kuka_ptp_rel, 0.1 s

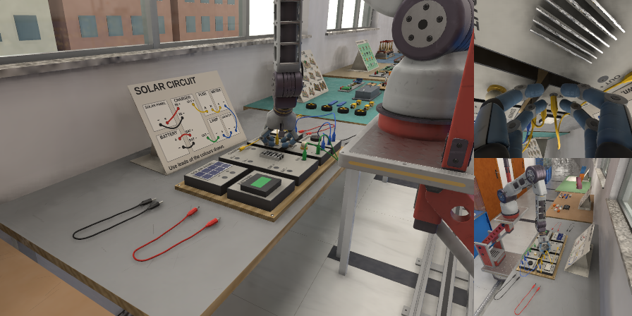R joints 21 54 128 32 -30 -81, 616 -234 59, 27 -39 -88, 87 49 5, 22, tips 18 -20 131, 18 18 128, -18 18 146, -18 -19 146. Torso joints 561. Base. Camera 128 772 451, 51 -78 -37, -84 -54 -1

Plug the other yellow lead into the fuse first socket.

; hold
